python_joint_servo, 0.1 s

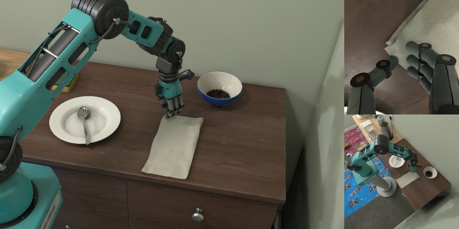R joints 31 55 83 5 43 96, 493 -308 41, -4 -4 -100, -65 -76 6, 9, tips 0 -12 121, 19 12 123, 0 13 123, -19 13 123. Camera -541 -486 962, 74 12 -67, 19 -98 3
arm.servo_j([0.543, 0.960, 1.453, 0.081, 0.744, 1.678])
arm.gripper.move(0.009)
arm.move_thumb(0.000, -0.012, 0.121)
arm.move_index(0.019, 0.012, 0.123)
arm.move_middle(0.000, 0.013, 0.123)
arm.move_ring(-0.019, 0.013, 0.123)

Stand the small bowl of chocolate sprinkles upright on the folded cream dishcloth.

arm.servo_j([0.543, 0.934, 1.452, 0.082, 0.772, 1.675])
arm.gripper.move(0.016)
arm.move_thumb(0.000, -0.016, 0.122)
arm.move_index(0.019, 0.014, 0.123)
arm.move_middle(0.000, 0.014, 0.123)
arm.move_ring(-0.019, 0.014, 0.123)
